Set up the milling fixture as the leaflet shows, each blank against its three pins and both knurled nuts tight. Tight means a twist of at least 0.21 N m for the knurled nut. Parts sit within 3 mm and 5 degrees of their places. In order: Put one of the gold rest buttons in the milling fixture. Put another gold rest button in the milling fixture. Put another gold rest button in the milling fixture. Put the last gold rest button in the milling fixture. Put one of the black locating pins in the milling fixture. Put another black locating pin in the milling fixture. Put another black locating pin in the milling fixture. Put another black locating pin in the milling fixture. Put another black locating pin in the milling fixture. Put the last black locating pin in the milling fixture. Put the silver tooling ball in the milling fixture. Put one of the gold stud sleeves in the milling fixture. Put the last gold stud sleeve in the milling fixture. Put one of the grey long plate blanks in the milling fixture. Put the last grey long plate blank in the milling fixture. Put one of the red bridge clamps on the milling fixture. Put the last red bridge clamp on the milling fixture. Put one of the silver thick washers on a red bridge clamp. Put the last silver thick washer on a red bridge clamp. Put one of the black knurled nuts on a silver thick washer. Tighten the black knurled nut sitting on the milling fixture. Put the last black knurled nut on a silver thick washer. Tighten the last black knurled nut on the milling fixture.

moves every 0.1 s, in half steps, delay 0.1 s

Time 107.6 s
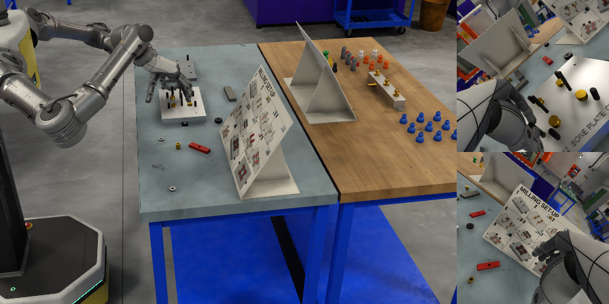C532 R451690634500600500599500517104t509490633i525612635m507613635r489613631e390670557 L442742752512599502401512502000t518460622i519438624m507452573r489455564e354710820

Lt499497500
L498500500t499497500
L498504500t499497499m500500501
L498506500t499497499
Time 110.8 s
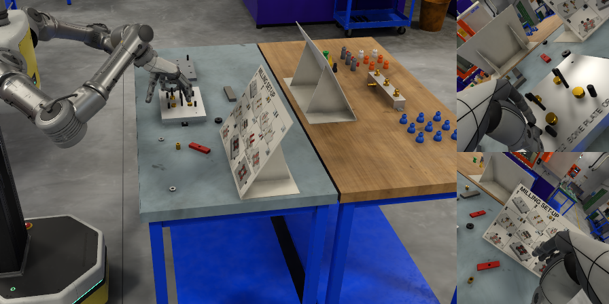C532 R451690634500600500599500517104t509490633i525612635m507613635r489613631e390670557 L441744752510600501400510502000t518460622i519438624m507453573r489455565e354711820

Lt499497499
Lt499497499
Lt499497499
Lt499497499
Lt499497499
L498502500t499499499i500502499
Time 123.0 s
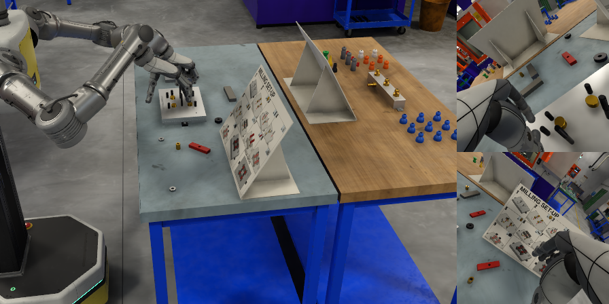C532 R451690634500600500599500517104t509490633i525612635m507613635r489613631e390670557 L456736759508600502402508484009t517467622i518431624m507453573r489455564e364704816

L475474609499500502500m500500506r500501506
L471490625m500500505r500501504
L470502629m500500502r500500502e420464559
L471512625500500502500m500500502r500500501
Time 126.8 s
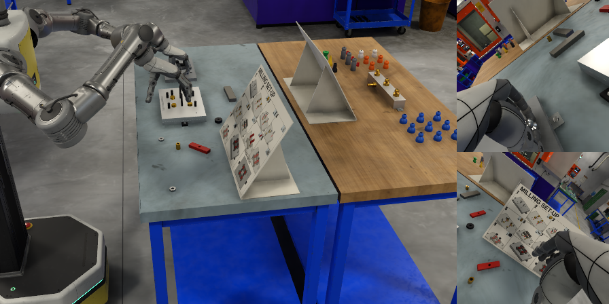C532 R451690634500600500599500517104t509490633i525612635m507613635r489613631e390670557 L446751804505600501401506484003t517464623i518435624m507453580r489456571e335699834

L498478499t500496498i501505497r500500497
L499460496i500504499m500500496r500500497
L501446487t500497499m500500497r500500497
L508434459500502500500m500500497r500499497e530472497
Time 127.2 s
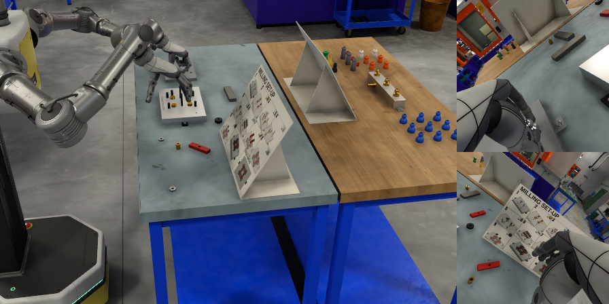C532 R451690634500600500599500517104t509490633i525612635m507613635r489613631e390670557 L446744803506600501401506484003t517463622i518435624m507453576r489456567e336696834

L515428428500506500500
L524436395500510500500
L529448375500514500500
L532462362500518500500t500496499i501504498m500500499
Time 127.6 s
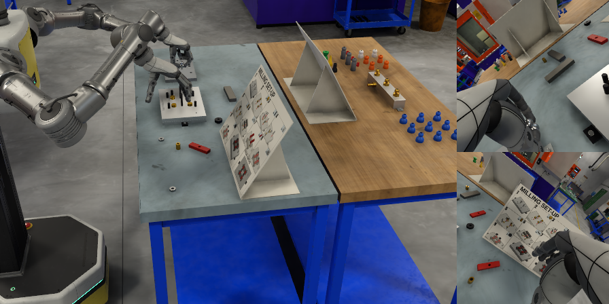C532 R451690634500600500599500517104t509490633i525612635m507613635r489613631e390670557 L451731783506600501401506491003t517464622i518435624m507453574r489455565e348694830

L534472360500518500500r500500499
L533484358498520500500t500495499i501505498m500500498e595512434
L531492359498520500500t500494499m500499498r500499498e590510429
L531500359500520500500t500495499m500499497r500499498e585516419
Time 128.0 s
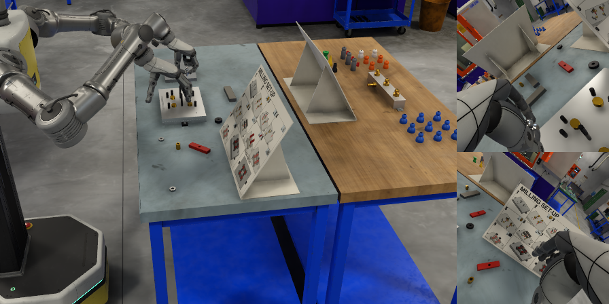C532 R451690634500600500599500517104t509490633i525612635m507613635r489613631e390670557 L459728754505600500400505505003t517463622i519436624m507453572r489455564e367696817

L531508359500518500500t500495499e581516412
L532520362500516498500t500495498
L530532371498514499500
L522542398
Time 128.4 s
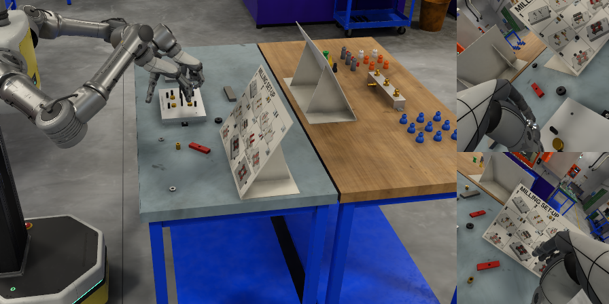C532 R451690634500600500599500517104t509490633i525612635m507613635r489613631e390670557 L466732725505600499402505517003t517463622i519435624m507452570r489454563e383701798

L515548426500504498500
L507548461
L501542487
L498526500498500499500
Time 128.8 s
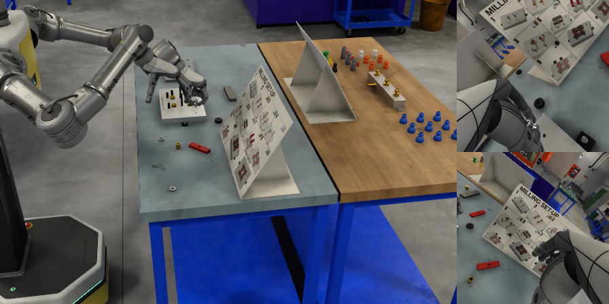C532 R451690634500600500599500517104t509490633i525612635m507613635r489613631e390670557 L468741714505600500402505519003t517463622i519435624m507452570r489454563e386706789

Lt500497499i501504498
Lt500497499m500500501r500500501
Lt500497499m500501502r500501502
Li500503499m500501503
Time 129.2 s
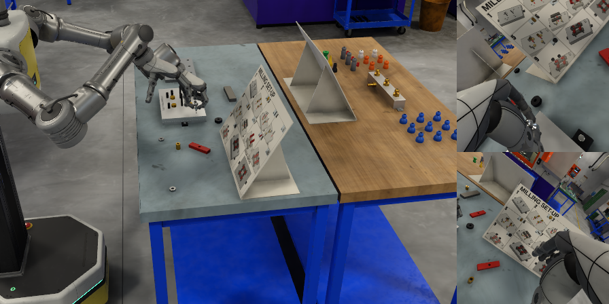C532 R451690634500600500599500517104t509490633i525612635m507613635r489613631e390670557 L468743714505600499402505519003t517463622i519436624m507452571r489455564e385707789

Lt500497499
L497498505
L498498507
hold
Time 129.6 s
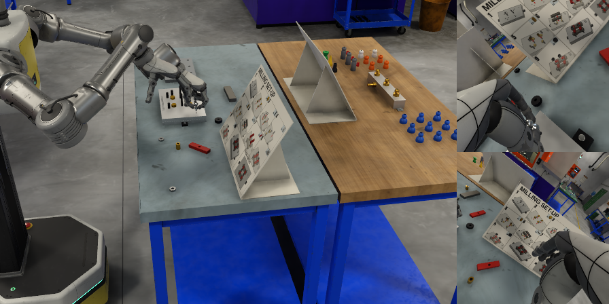C532 R451690634500600500599500517104t509490633i525612635m507613635r489613631e390670557 L468743714505600499402505519003t517464622i519435624m507453573r489455564e385707789

hold
hold
L496504501
L496508501
L496510501
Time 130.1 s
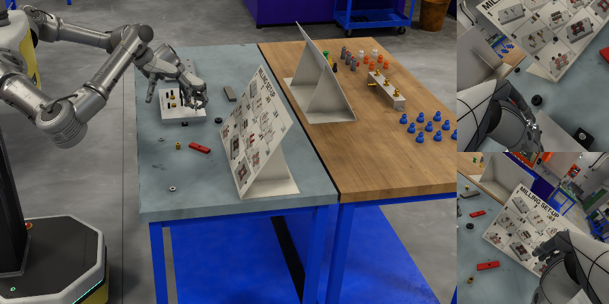C532 R451690634500600500599500517104t509490633i525612635m507613635r489613631e390670557 L468744714505600499402505519003t517464622i519435624m507453573r489455564e385708789

L499508502
L499508502
L498506500
hold
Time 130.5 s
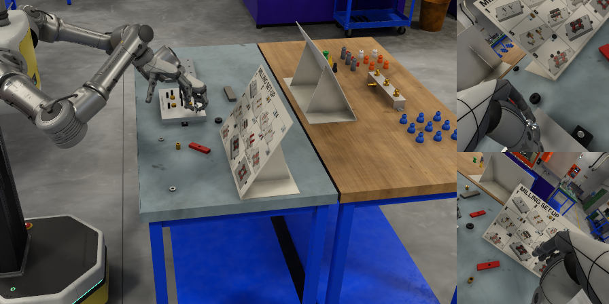C532 R451690634500600500599500517104t509490633i525612635m507613635r489613631e390670557 L468746714505600499402505519003t517463622i519435624m507453573r489455564e384709789

hold
hold
hold
L497502503t500498500e504494499
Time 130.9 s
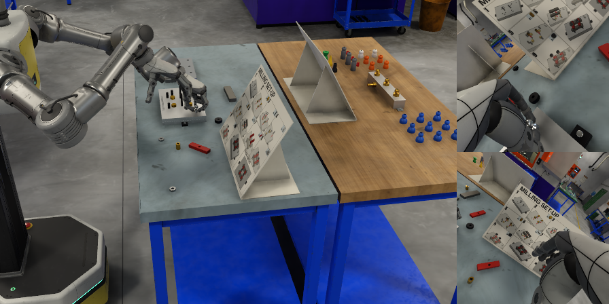C532 R451690634500600500599500517104t509490633i525612635m507613635r489613631e390670557 L468746714505600499402505519003t517463622i519435624m507453573r489455564e384709789

L497506503t500499500i500501500
L499504502t500501500i500499500
L498498500
L496480501t500501500i500499500
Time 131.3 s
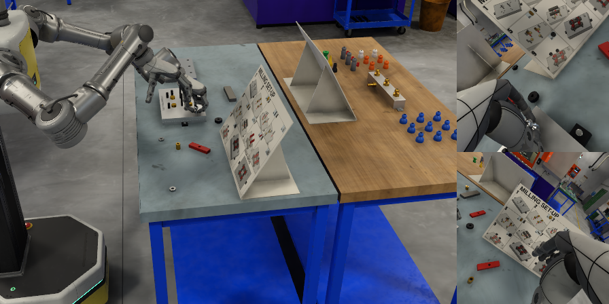C532 R451690634500600500599500517104t509490633i525612635m507613635r489613631e390670557 L468747714505600499402505519005t517465622i518434624m507453573r489455564e384709789

L496458499t500501500i500499500
L494438483500502500500t499503500i499496500m500500501r500500501
L488432460498504500500t499506500i499494500m500500503r500501503
L479446421494512501500m500500505r500501504
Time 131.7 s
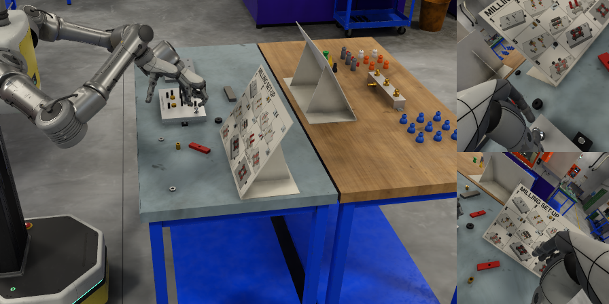C532 R451690634500600500599500517104t509490633i525612635m507613635r489613631e390670557 L467736710505600498402506520009t517467622i518430624m507453574r489456566e387704788

L470468388491520504500i500497499m500500505r500501504
L466484370489526507500r500500503e531494433
L466498368487530507500m500500502r500500503e527498432
L466508370487530507500
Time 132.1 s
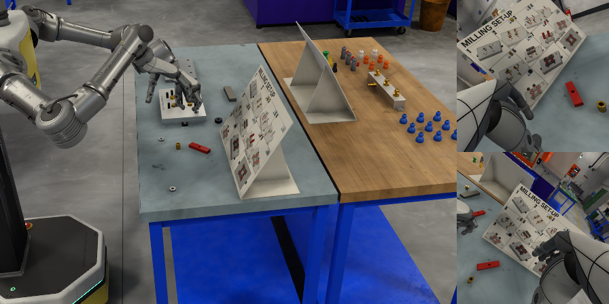C532 R451690633500600500599500517104t509490633i525612635m507613635r489613631e390670557 L461732684500600491407503536014t516471622i518427623m507453579r489456570e394703775

L466520377487528507500
L470532396489520505500
L479542421492512502500
L487546456496506501500
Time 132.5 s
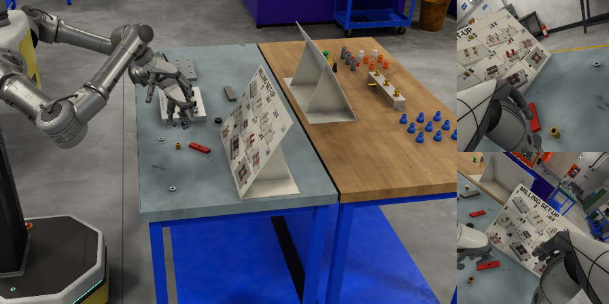C532 R451690634500600500599500517104t509490633i525612635m507613635r489613631e390670557 L455739662494599485413502550014t516471622i518427623m507453580r489456571e395707760

L492542483
L496526501
L499510502
hold
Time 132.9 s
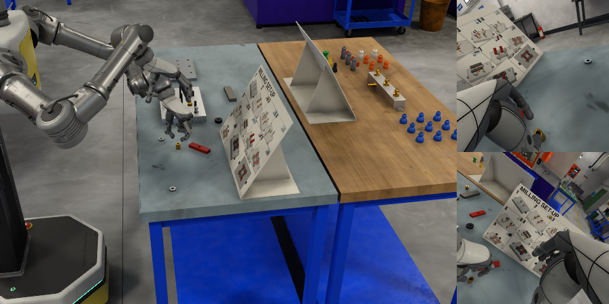C532 R451690634500600500599500517104t509490633i525612635m507613635r489613631e390670557 L454745659493599484414502551014t516471622i518427623m507453580r489456571e394710758

hold
hold
L497498503
L497504503
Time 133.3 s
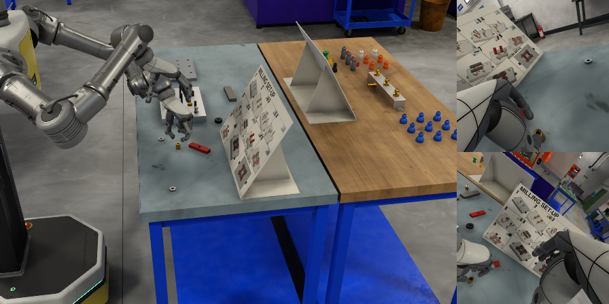C532 R451690634500600500599500517104t509490633i525612635m507613635r489613631e390670557 L454745659493598484414503551014t516471622i518427623m507453580r489456571e394711758

L499514502
L499522502
L499526502
L497524503
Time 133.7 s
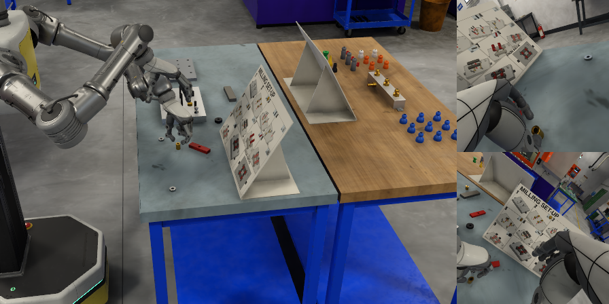C532 R451690634500600500599500517104t509490633i525612635m507613635r489613631e390670557 L455749659493598484414502551014t516471622i518427623m507453580r489456571e393713758

L497518503
L498510500
hold
hold
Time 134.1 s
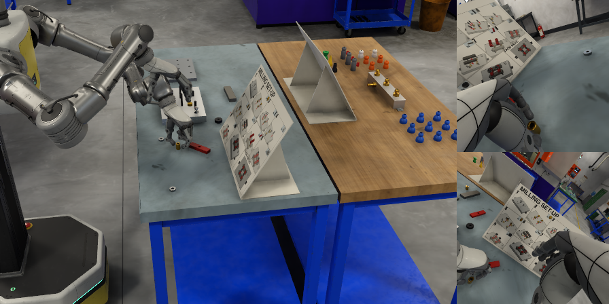C532 R451690634500600500599500517104t509490633i525612635m507613635r489613631e390670557 L455752659493598484414503551014t516471622i518427623m507453580r489456571e392714758

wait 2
Lt500498500i500501500
Lt501495500i500504500
Lt501495500
Lt501495500i501504500
Lt501495500i501505500
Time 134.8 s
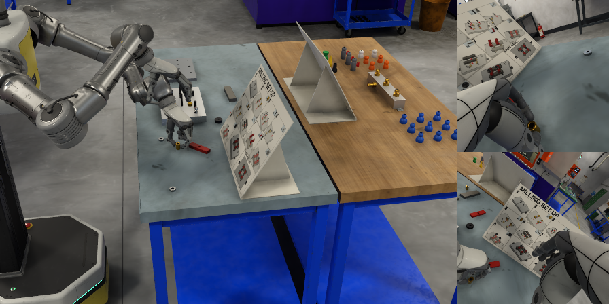C532 R451690634500600500599500517104t509490633i525612635m507613635r489613631e390670557 L455752659493598484414503551007t517466622i518431623m507453580r489456571e392714758

Lt501495500
Lt501495500i500504500
Lt500499499i500501499
Lt500496498i500504498m500500499r500500499
Lt500493497i501508496m500500496r500500497
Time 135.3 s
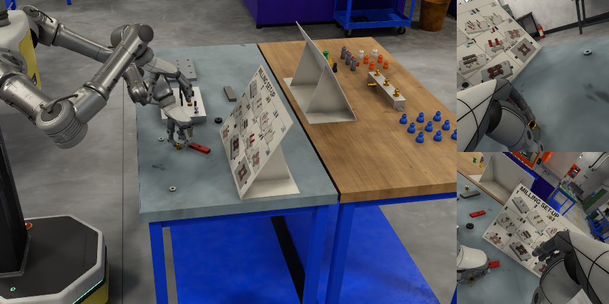C532 R451690634500600500599500517104t509490633i525612635m507613635r489613631e390670557 L455752659494598484414503551003t517463622i519434624m507453580r489456571e392714758

Lt500491497
Lt500492498i501508497m500500497r500500497
L497496503t500492497m500500497r500500497
L497488503t500492497m500500497r500500497
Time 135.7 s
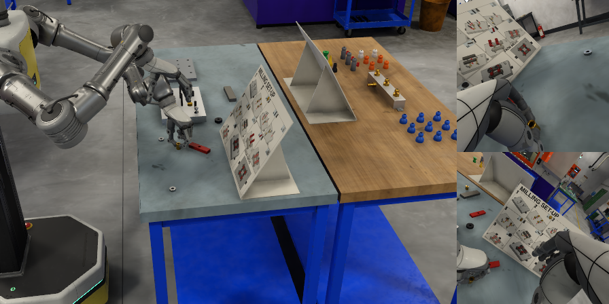C532 R451690634500600500599500517104t509490633i525612635m507613635r489613631e390670557 L455752659493598484414503551001t518462622i519435623m507453576r489456568e392714758

L499478502t500492497m500500497r500500497e507484502
L499464504t500492498m500500497r500499497e510478506
L497454513498498500500t500492498m500500497r500499497e511476512
L496442534500490500500t500492498m500500497r500499497
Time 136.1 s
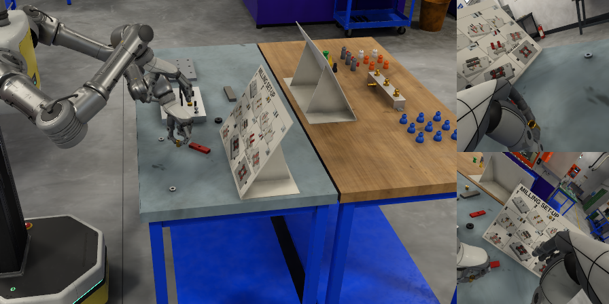C532 R451690634500600500599500517104t509490633i525612635m507613635r489613631e390670557 L455747660494598484414503551001t518461622i519435623m507453571r489456564e394711760

L494434561500476500500t500492497m500499497
L491436591500460500500t500492497r500499498
L491444615500444500500t500492497
L491456630500432502500t500492497m500499499r500498499
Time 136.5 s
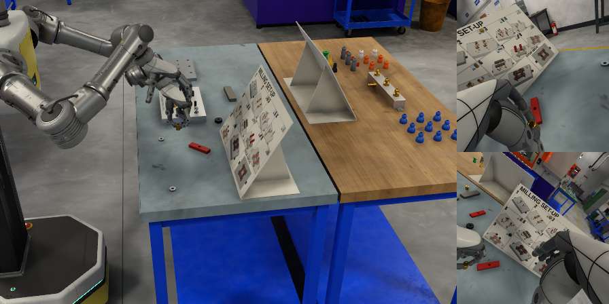C532 R451690634500600500599500517104t509490633i525612635m507613635r489613631e390670557 L454735674498598482405504531002t518461622i518435623m507452568r489455561e392710771

L489466632500426502500t500492497e479506550
L489474630502422501500t500492497e481506542
L491480630502422501500t500492497e483508531
L491486632502424501500t500492497e482510527
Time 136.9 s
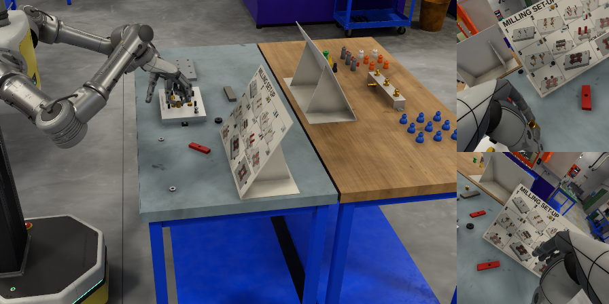C532 R451690634500600500599500517104t509490633i525612635m507613635r489613631e390670557 L452728701507598482403503478002t518461622i518435623m507451567r489453560e387712781

L490490634502426501500t500493497e480510528
L490494634502432501500t500493497e483486547
L490498628502444501500t500493498e487450571
L492500611504462501500t500492498e485434580
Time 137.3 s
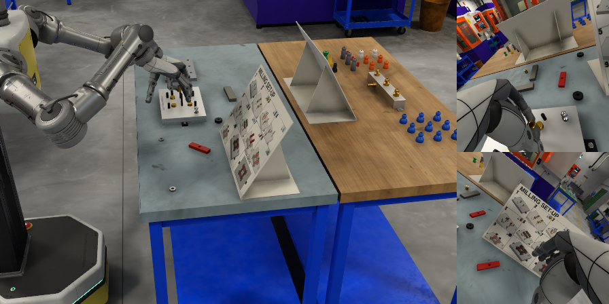C532 R451690634500600500599500517104t509490633i525612635m507613635r489613631e390670557 L451726729515598487425502434002t518462622i519435623m507451567r489453560e382709792

L493504588502478501500t500492498e482436570
L495512557t500492497e484450551
L497518530500498502500t500492497e490464533
L497512513t500492497e496482516
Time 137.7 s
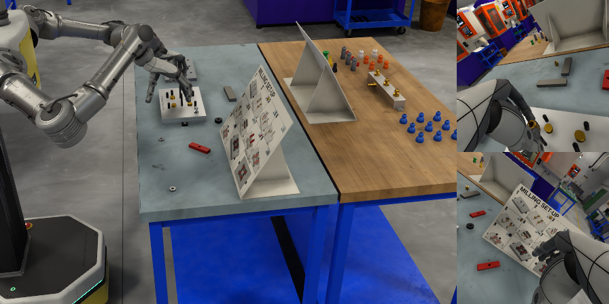C532 R451690634500600500599500517104t509490633i525612635m507613635r489613631e390670557 L450729745516598490435503424002t518461622i519435623m507451567r489453560e379699804

L497504505t500492497e500496502
Lt500492497e502498500
Lt499492497
Lt499492497
